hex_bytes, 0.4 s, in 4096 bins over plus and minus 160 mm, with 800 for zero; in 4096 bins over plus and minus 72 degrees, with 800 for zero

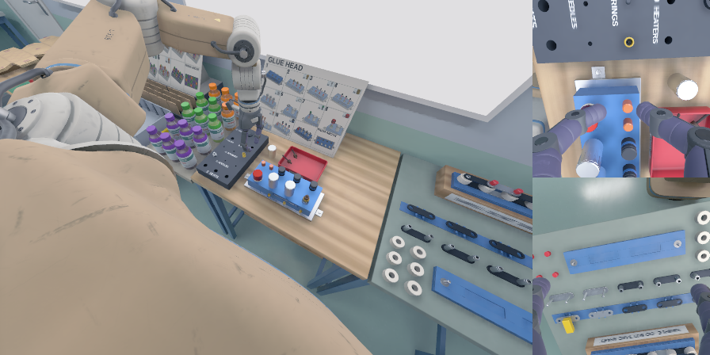R 613 304 -60, 0 100 0, -72 0 70, 126, tips 0 -74 146, 0 74 147. L -47 468 463, 0 100 0, 52 0 86, 27, tips 0 22 146, 0 -21 147. Base. Head 44 55. Camera 579, 0 82 57, 100 0 0

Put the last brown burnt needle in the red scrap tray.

7FE7FB8028008008000008008008008008008004D974D80B800800800C8B800800800800800800800800800800800
